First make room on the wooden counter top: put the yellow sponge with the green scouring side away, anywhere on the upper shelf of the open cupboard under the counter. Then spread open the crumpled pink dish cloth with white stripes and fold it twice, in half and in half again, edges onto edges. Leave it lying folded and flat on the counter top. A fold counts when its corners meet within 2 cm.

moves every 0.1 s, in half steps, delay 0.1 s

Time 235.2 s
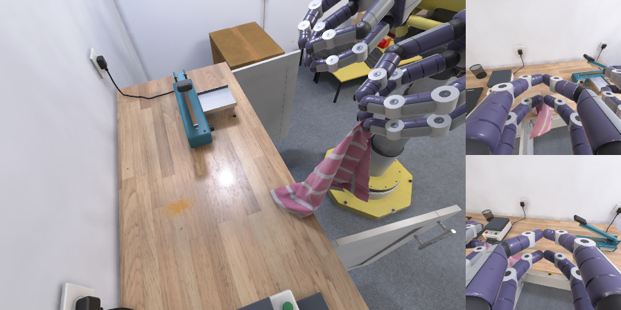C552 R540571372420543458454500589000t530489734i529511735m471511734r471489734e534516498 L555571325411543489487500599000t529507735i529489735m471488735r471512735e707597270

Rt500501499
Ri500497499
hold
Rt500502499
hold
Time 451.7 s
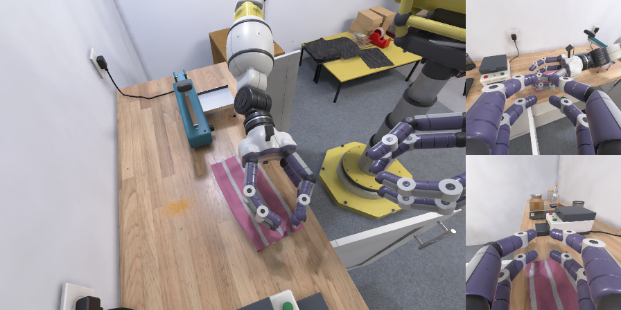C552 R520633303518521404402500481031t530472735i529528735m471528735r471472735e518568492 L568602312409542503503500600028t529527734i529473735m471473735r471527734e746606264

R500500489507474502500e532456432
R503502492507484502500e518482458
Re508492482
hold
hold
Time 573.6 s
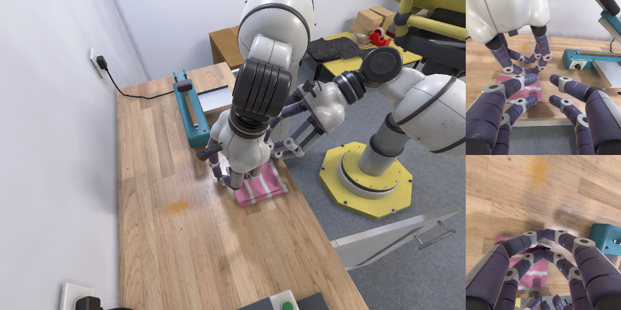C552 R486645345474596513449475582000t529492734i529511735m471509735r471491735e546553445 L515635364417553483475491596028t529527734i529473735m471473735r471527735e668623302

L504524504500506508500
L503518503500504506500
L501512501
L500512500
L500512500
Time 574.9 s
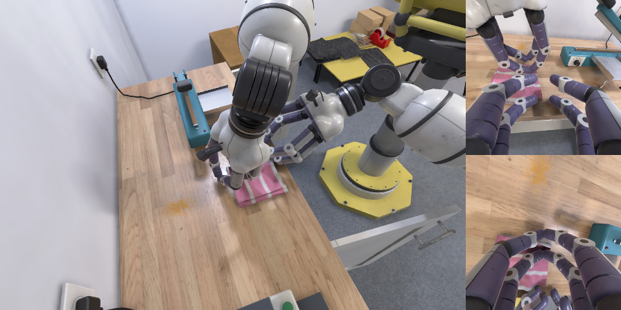C552 R486644345474596513449475582000t529492734i529511735m471509735r471491735e546552445 L515640365413548486479491597028t529527734i529473735m471473734r471527735e673629301

R513472488501492499500t500488501i500509500m500510500r500490500
R530482480502488496500
R549492473502486496500t500494501m500507501
R555498468502486496500
R555500468502484496500r500499500
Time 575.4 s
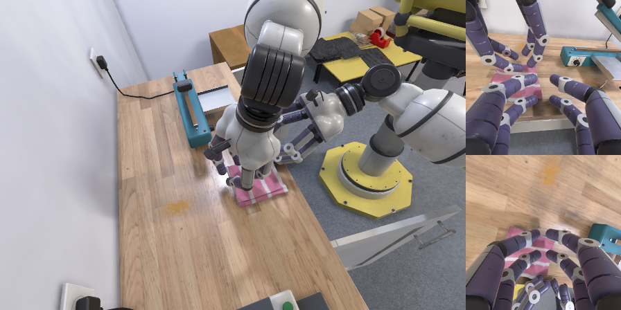C552 R493638341475596512442476578013t529480735i529519735m471519735r471481734e548549443 L516640365413548486479491597028t529527734i529473735m471473734r471527735e673629301

R553500469502484493500e520494481
R555502471502486493500 Lm500498501
R553504472500488494500
R546508479500490497500
R534512487500494497500
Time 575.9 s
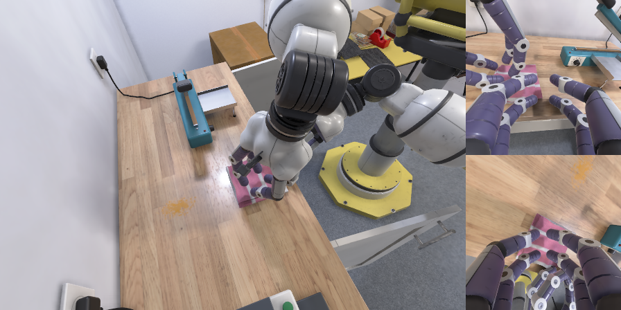C552 R508638332478597510431477568014t529480735i529520735m471520735r471481735e553548439 L516640365413548486479491597028t529527734i529473735m471473734r471527735e673629301

R527516494
R514518498
R508516500
R503514500
R500514500
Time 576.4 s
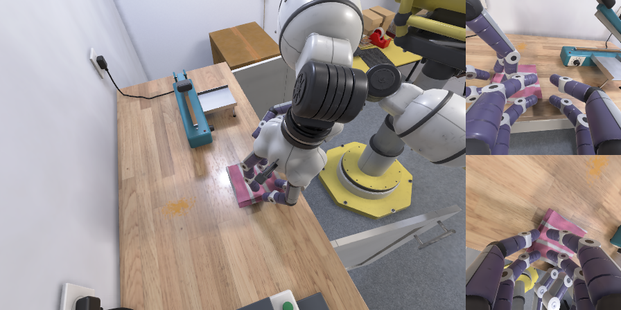C552 R514642331478597510429477566014t529480735i529520735m471520735r471481735e553549438 L516640365413548486479491597028t529527734i529473735m471473734r471527735e673629301

hold
hold
hold
R500500500
Lm500498501
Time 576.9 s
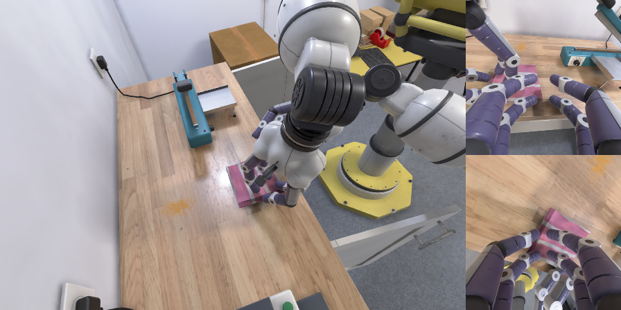C552 R514644331479597509429478566014t529480735i529520735m471520735r471481734e553550438 L516640365413548486479491597028t529527734i529473735m471473734r471527735e673629301

R500502497
R500504494
R503504492
R503502492
R503498492
R502500493
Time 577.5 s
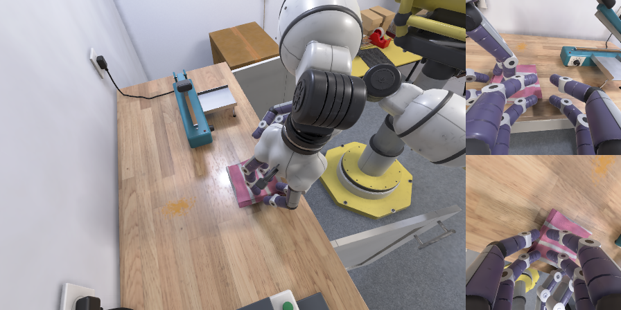C552 R515644329479597509429478566014t529480735i529520735m471520735r471481734e554551437 L516640365413548486479491597028t529527734i529473735m471473735r471527735e673629301

R500500492
R500500492
R502500493
hold
hold
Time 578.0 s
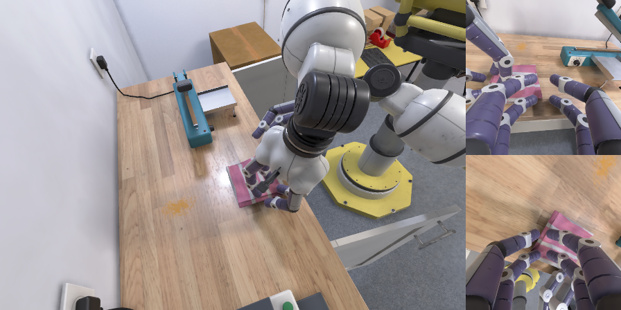C552 R515644327479597510429478566014t529480735i529520735m471520735r471481734e556552434 L516640365413548486479491597028t529527734i529473735m471473735r471527735e673629301

hold
R498500504
R497500508
R495498513
R497498511
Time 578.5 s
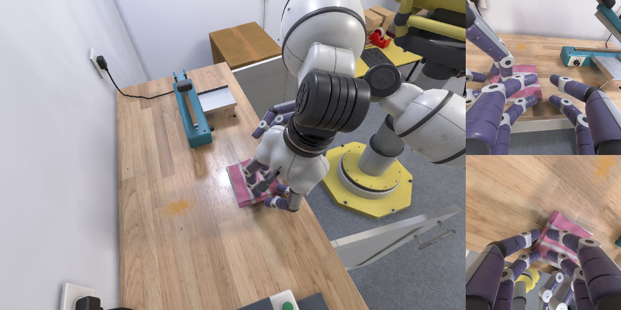C552 R515644328478597509429478566014t529480735i529520735m471520735r471481734e555551435 L516640365413548486479491597028t529527734i529473735m471473735r471527735e673629301

R497498511
R497500511
R495500513
R497500511
R497502508
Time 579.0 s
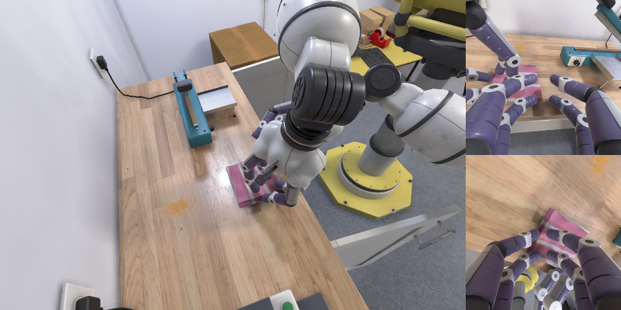C552 R514644331478597509429478567014t529480735i529520735m471520735r471481734e552549439 L516640365413548486479491597028t529527734i529473735m471473735r471527735e673629301

R497502508
R498502507
hold
R500500500
hold
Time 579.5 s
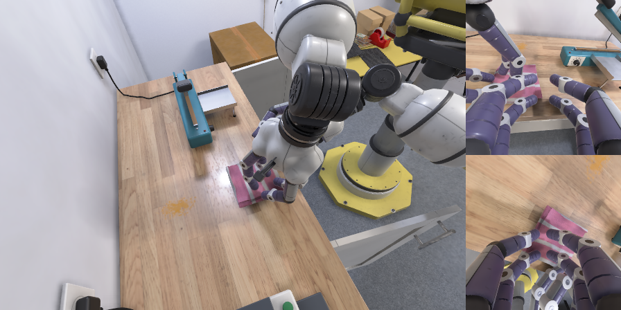C552 R513644333478597509429478566014t529480735i529520735m471520735r471481734e550549441 L516640365413548486479491597028t529527734i529473735m471473735r471527735e673629301

R499498499 L500504500
R499488499 L500494500
R500478497 L503482500
R500474497497508497500 L510472505m500498500
R499476496495516494500 L518470508500502500500m500500499
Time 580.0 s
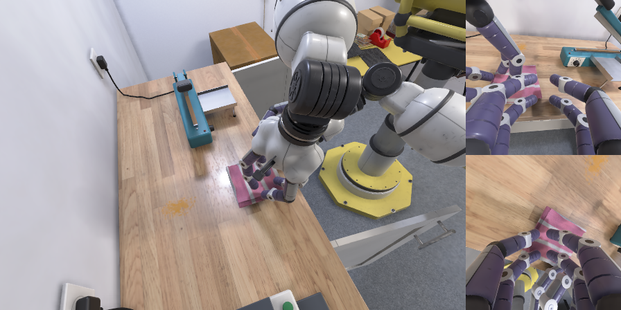C552 R513641333479597509429478566014t529480735i529520735m471520735r471481734e551548441 L516639365414548486479491597028t529527734i529473735m471472735r471527735e673628300

R496486496493524490500 L524478511500504500500m500501499
R500494494492528488500 L529484511500504500500
R500500494492530488500 L531488512500504500500m500501500
R500498497492530488500 L532488511500504500500
R500498497490530490500 L531490509501506499500
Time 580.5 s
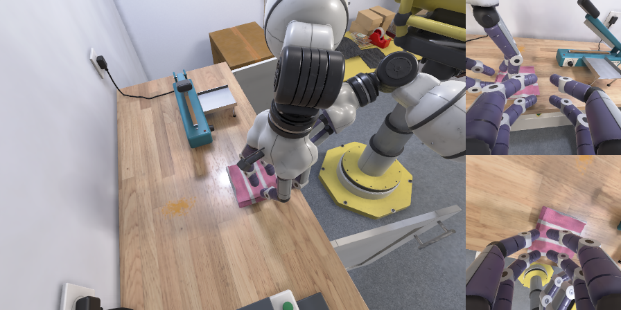C552 R514638331489599506444488582014t529480735i529520735m471520735r471481734e551549440 L523633368413548488482491598028t529527734i529473735m471472734r471527735e675626298

R500498494490530490500 L529492511
R502498496490524490500 L527490511499504499500
R500500497493520490500 L521492508
R497500500 L511496503500502500500
R499500499499504499500
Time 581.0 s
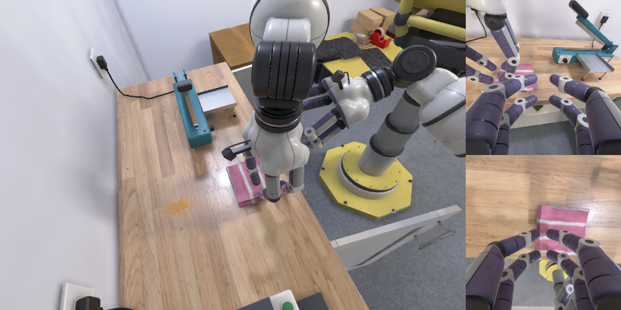C552 R514637330499600500465499594014t529480735i529520735m471520735r471481734e548551443 L530630371413548491485491598028t529527734i529473735m471473734r471527735e679625294

hold
hold
R501508499507500502500
R503516497515500505500
R504520496520502506500
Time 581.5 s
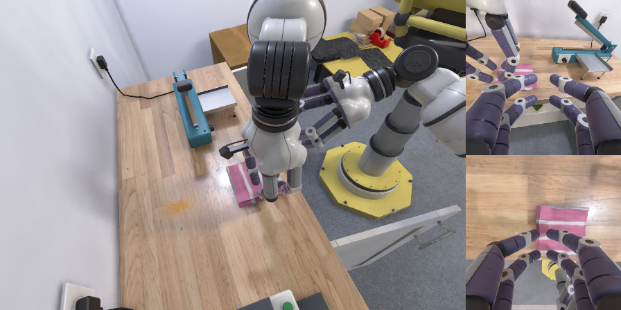C552 R514638330499600501467499594014t529480735i529520735m471520735r471481734e549552442 L530630371413548492486491599028t529527734i529473735m471473734r471527735e679626294

R504518499518502508500
R503516500515500508500
R503518500513500507500
R501516499
R501514499
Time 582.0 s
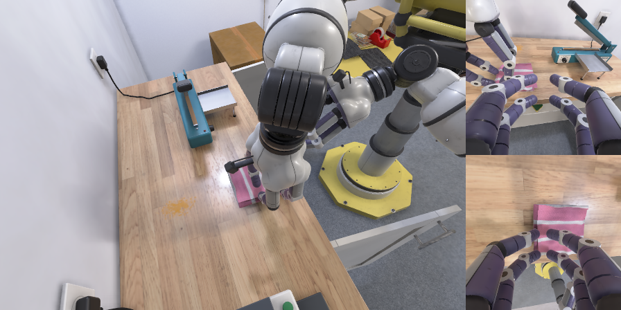C552 R515642330496599515468485594014t529480735i529520735m471520735r471481734e561560428 L530630371413548492486491599028t529527734i529473735m471473734r471527735e679626294

R500512500
R500514500497500500500
R497512503492500497500
R497506506485500495500
R497504506480500494500
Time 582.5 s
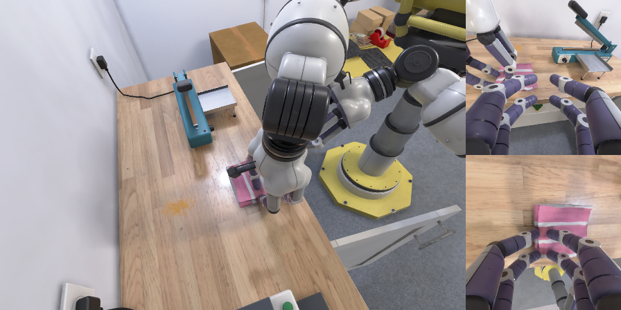C552 R515646330495599514468485594014t529480734i529520735m471520735r471481734e559560430 L531630371413548492486490599028t529527734i529473735m471473734r471527735e679626294

R497504506482500492500r500498501e441472566
R498504504487500493500
Rr500497502
hold
Rr500497501 L500500500
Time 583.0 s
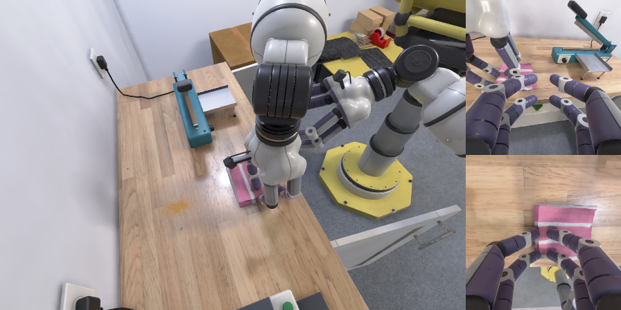C552 R515646331499600503468497595014t529480734i529520735m471519735r471481734e548554442 L531630371413548492486490599028t529527734i529473735m471473734r471527735e679626294

Rt500494500i500506500m500507500r500491501
R499502501t500482500i500521500m500521500r500476501
R498502504t500482500i500525499m500526499r500472500
R498502507i500523499m500523499r500474500
R497502508i500511500m500511500r500483500
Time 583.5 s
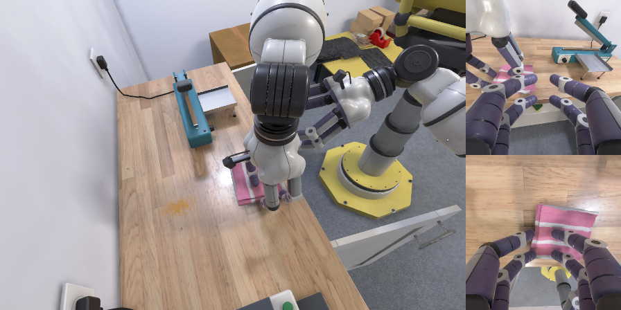C552 R515646331499600502468498595046t529465735i529536734m471536734r471464734e547554442 L531630371413548492486490599028t529527734i529473735m471473734r471527735e679626294

R497502506t500501499i500501500m500501500r500493500
R497502506t500508498i500487499m500487499r500513499
R498502504t500517495i500473494m500473494r500530494
R498502507499500501500t500525492i500462488m500462488r500542488
R498500507t500519494i500472491m500472491
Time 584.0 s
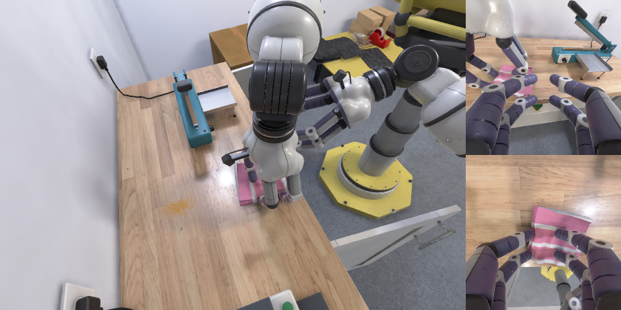C552 R514646333499600502468498595038t529470732i529534732m471534732r471465732e546554444 L531630371413548492486490599028t529527734i529473735m471473734r471527735e679626294

R497498508t500508499i500489498m500490498r500511498
R497500506t500500503i500504505m500502504r500499504
R497502506t500497504i500508506m500506505r500495505
R498500507i500508504m500506504r500494504
R498500507t500498502i500505503m500505503r500495503
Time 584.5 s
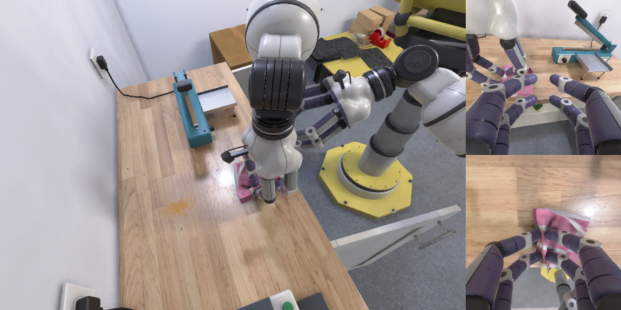C552 R513647334499600501468498595006t529484731i529516730m471517729r471484729e544553447 L530630371413548492486490599028t529527734i529473735m471473734r471527735e679626294

R498500504i500504502m500504502r500496502
Rt500499502i500504502m500504502r500496502
Rt500499501
Rt500499501
hold
R500498500i500502501
R501492499m500502501r500498501
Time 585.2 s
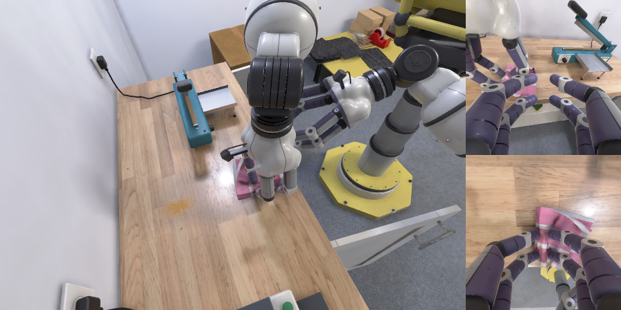C552 R513646335499600501468498595017t529480734i529523733m471523733r471478733e543552448 L531630371413548492486490599028t529527734i529473735m471473734r471527735e679625294

R500486497
R500482497
R501480499
R499476499t500488501i500507501m500507501r500492501
R496470496t500481501i500515501m500514501r500485501
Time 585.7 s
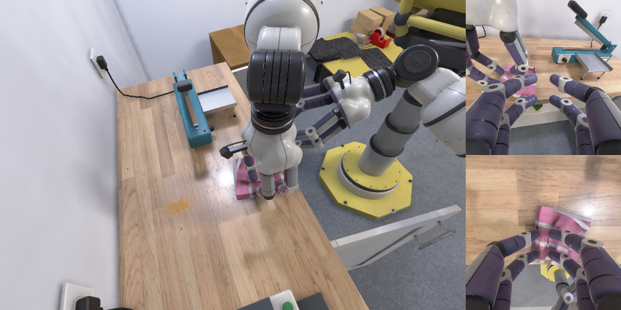C552 R513643335499600501468498595019t529480734i529524734m471525734r471476734e544551448 L530630371413548492486490599028t529527734i529473735m471473734r471527735e679625294

R492462494m500513500r500487500
R492458494i500508500
R490460495
R490470495500500500500
R493486498
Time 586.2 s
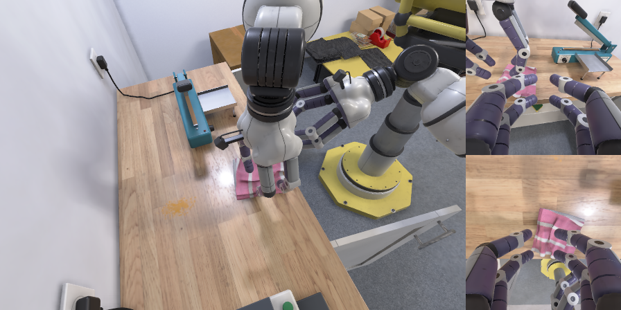C552 R511633334499600501468499595052t529462735i529539735m471539734r471462734e546548446 L531630371413548492486491599028t529527734i529473735m471473734r471527735e679625294

R499496499
hold
hold
hold
hold
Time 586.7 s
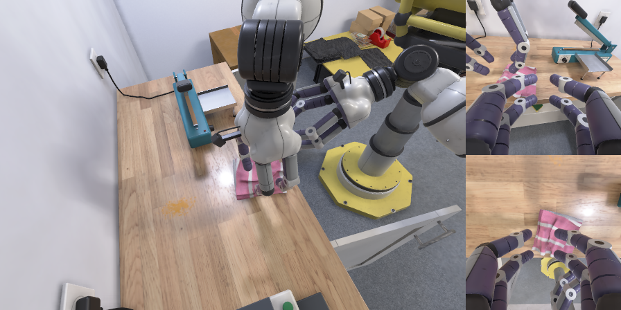C552 R511631333499600501468499595052t529461735i529539735m471539734r471461734e547548445 L531630371413548492486491599028t529527734i529473735m471473734r471527735e679625294

R503504494504490504500t500505500i500496500m500497500r500503500 L500508486
R506506489508480509500t500513500i500487500m500488500r500512500 L499514473
R509508483512474513500t500513500 L501518463501500501500
R508508485514470515500t500513500i500487500m500488500r500512500 L501518463503500503500
R508508485514470515500t500506500i500494500m500490500r500505500 L501518466
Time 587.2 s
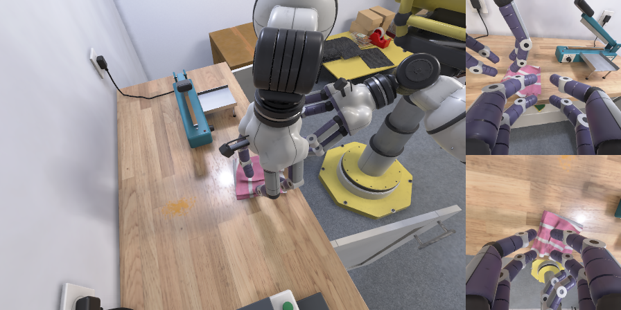C552 R511632331493600506454491589027t529475735i529527735m471529734r471472734e552549440 L531633365412548492485490598028t529527734i529473735m471473734r471527735e683626292

R509508483512470516500t500504500i500494500m500495500r500505500 L499516470501498501500
R508508485512472516500i500499500m500499500r500501500 L499508482
R508506485512470516500t500504498i500494498m500497498r500505498
R509506483514470515500t500500499i500498500m500498500r500503500 L501500499
R509508486514472515500t500499500i500499500
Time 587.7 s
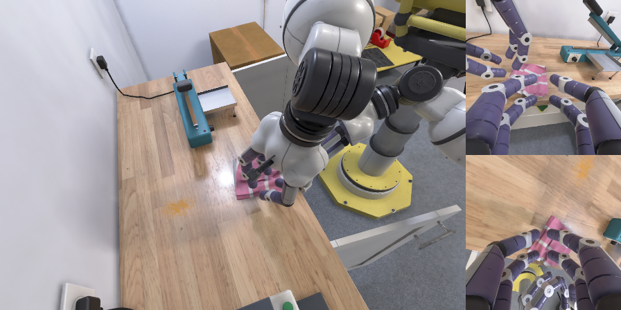C552 R513634327477597513434475571012t529482734i529519734m471521734r471479734e560550431 L531636360412547492485489598028t529527734i529473735m471473734r471527735e687629290

R509512486511472514500
R507516487510474513500
R506524495505484509500
R504530499
R501528504
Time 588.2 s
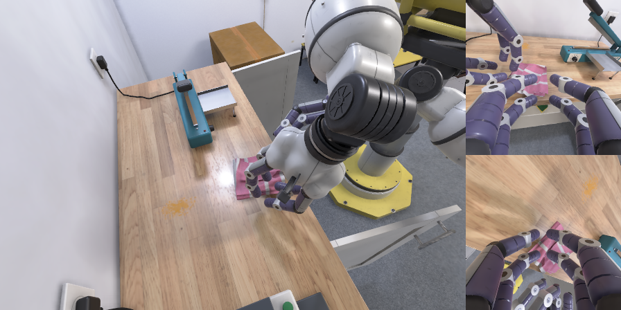C552 R514638325464592515424462553014t529480734i529519735m471520734r471480734e565551427 L531636360412547492485489598028t529527734i529473735m471473734r471527735e687629290

R500522503 L497500500
R500516500 L489500494
R499512501 L478500488
R499512501 L471500486
R499512501 L472500488
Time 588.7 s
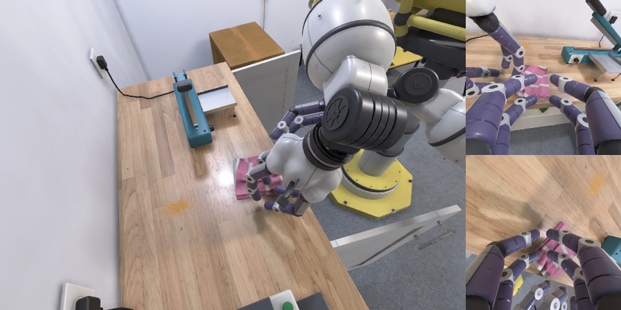C552 R514643325465592515425462554014t529480734i529519735m471520734r471480734e563552428 L527636359412547491485489598028t529527734i529473735m471473734r471527735e686628290

R500508500 L482504490
R500504500 L492510494
L497512497
L499512499
L500512500
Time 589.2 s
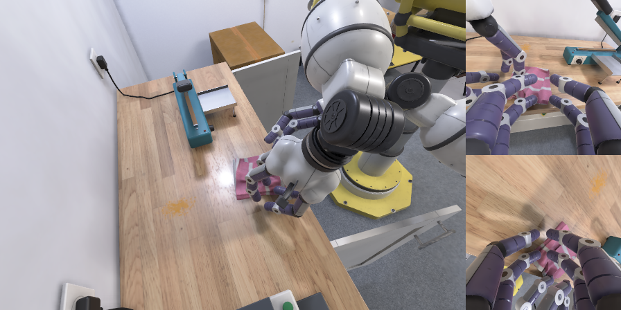C552 R514645325465592515424462554014t529480734i529519735m471520734r471481734e563553428 L524638357412547492485489598028t529527734i529473735m471473734r471527735e685628291

Rr500498501 L500512500
L500512500
L500512500
L500508500
Rr500498502
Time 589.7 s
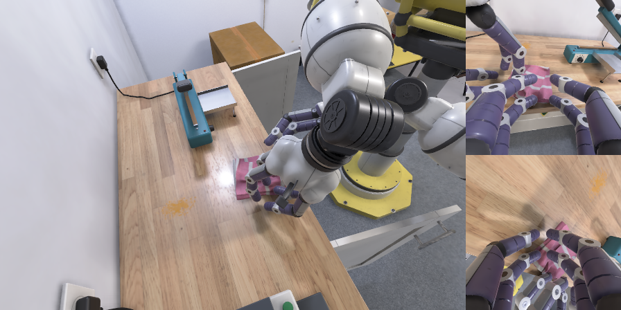C552 R514645325465592515424463554014t529480734i529519735m471520734r471481734e563553428 L524640357412547491485489598028t529527734i529473735m471473734r471527735e686630291

hold
Rr500497502
Rr500497501 Lm500499501
R500504500 L499504501
Rr500496501
L498504507
L498504510
L498504513
R500504500r500495501 L498504513
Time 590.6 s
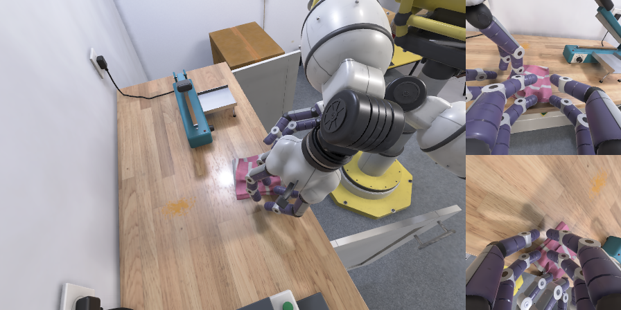C552 R514645325465592515424463554014t529480734i529519735m471520734r471481734e563553428 L523640358412547491485489598028t529527734i529473735m471473735r471527735e685630292

L497504514
L497504514
Rr500495502 L498504513
L498504513
hold
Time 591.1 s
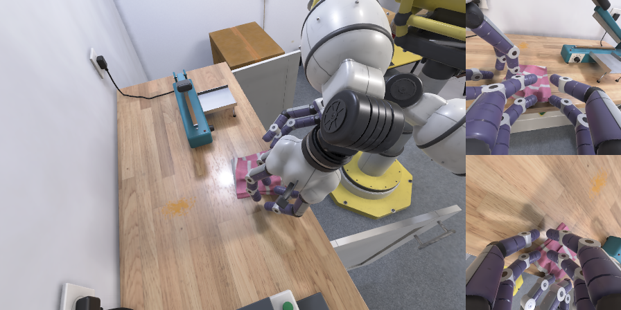C552 R514645326465592515424462554014t529480734i529519735m471520734r471481734e563553428 L523640361412547491485489598028t529527734i529473735m471472735r471527735e683630294

hold
Rr500494503 Lm500501499
Lm500502499
hold
L498504504
L497504508
L497504511m500502500
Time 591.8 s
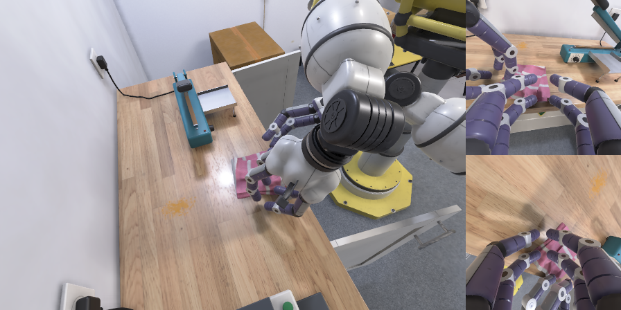C552 R514645326465592515424462554014t529480734i529519735m471520734r471481734e563553428 L522640362412547491485489598028t529527734i529473735m471472735r471527735e683630294

L497504511
L497504511m500503500
Rr500493502 L497504511
R499504499 L497504511m500504499
L498502510
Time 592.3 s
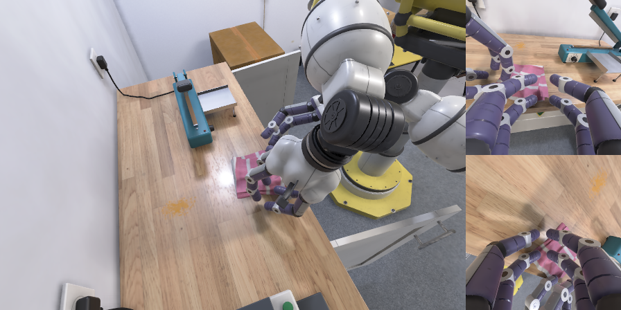C552 R514645326465592515424462554014t529480734i529519735m471520734r471481734e563553428 L522640364412547491485490598028t529527734i529473735m471473735r471527735e681631295

L498502507
hold
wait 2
L499502501m500500499
Rr500493503 L496502504
L496502507
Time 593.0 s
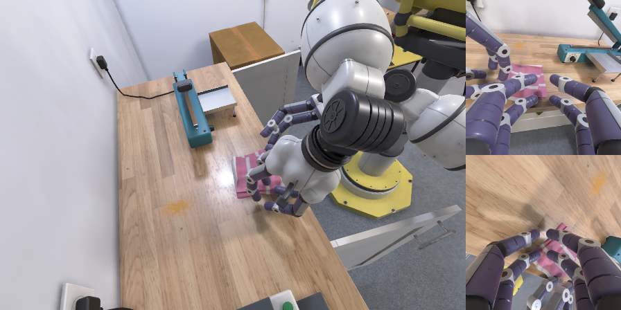C552 R514645326465592516424462554014t529480734i529519735m471520734r471480734e563553428 L522640366412547491485489598028t529527734i529473735m471474734r471527735e680631296

L496502507m500500501
L496502507
L496502507
L496502507
L496502507
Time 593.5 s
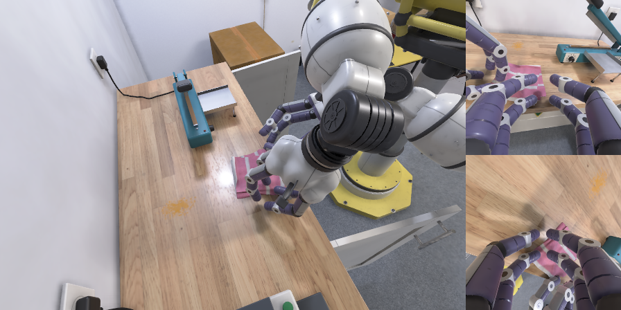C552 R514644326465592516424462554014t529480734i529519735m471520734r471480735e563553428 L521640367412547491485490598028t529527734i529473735m471472735r471527735e679631297

hold
hold
hold
R499496499 L499498501
R499488499 L499492501
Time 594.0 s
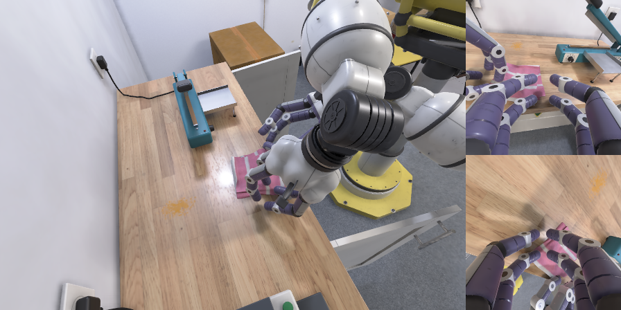C552 R514644326465592516424462553014t529480734i529519735m471520734r471480735e563553428 L520640368412547491485490598028t529527734i529473735m471472735r471527735e678631298

R501482499 L500488503
R500478500r500498500e506484500 L501486501
R493474501499502499500r500504498e503484506 L503486500
R486474505496504496500r500506498e491488511 L506486497m500499500
R473472512492506491500e475486526 L509486497
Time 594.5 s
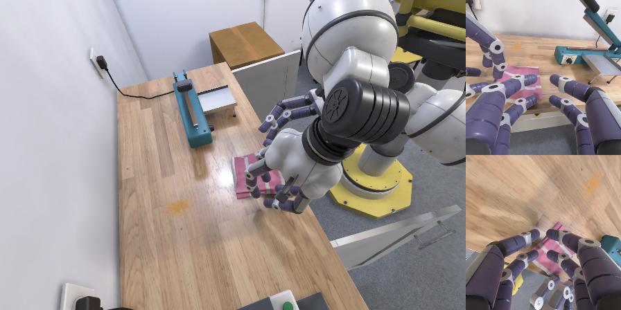C552 R513639326466593515425463554014t529480734i529519735m471520734r471476736e563550429 L521637368412547492485489598028t529527734i529473735m471473735r471527735e677630298

R463474516486510488500r500503499e464484537 L513492499
R457472516483510485500 L511492500
R458472517486510485500 L511492500
R463472516488510487500 L511492498
R470478512489508488500 L509492497
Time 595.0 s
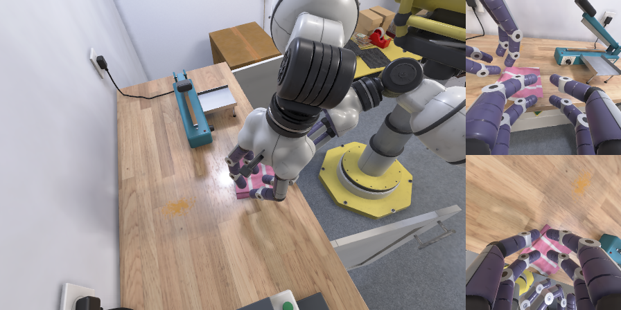C552 R504632329477597506427478564014t529480734i529520735m471520734r471480735e555547437 L524635368412547492485489598028t529527734i529473735m471473735r471527735e679629296

R481488507492504494500 L504496499
hold
hold
hold
R499500501 L481500509502500490500
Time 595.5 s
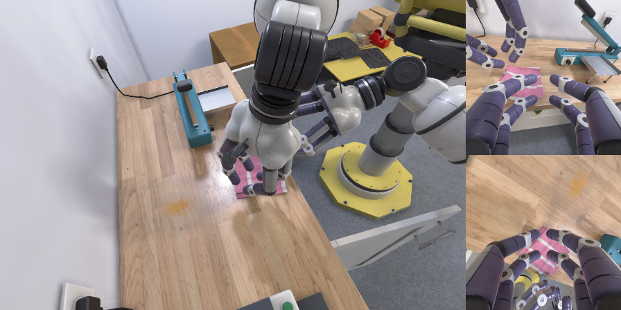C552 R501630330481598502427484567014t529480734i529520735m471520734r471480735e551546441 L525634368412547492485489598028t529527734i529473735m471473735r471527735e679628296

L464498517502500479500
L453496525504500472500
L453496525504498472500
R501500499500500500500 L464504520504498477500
L477512513503500486500
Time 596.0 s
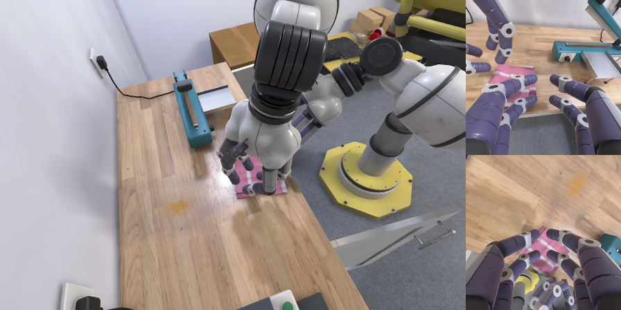C552 R501630330481598503428484567014t529480734i529520735m471520734r471480735e551546441 L515635373423563493482489598028t529527734i529473735m471472735r471527735e666618303

L486518505502500493500
L493518501
L499514501
hold
L500500500
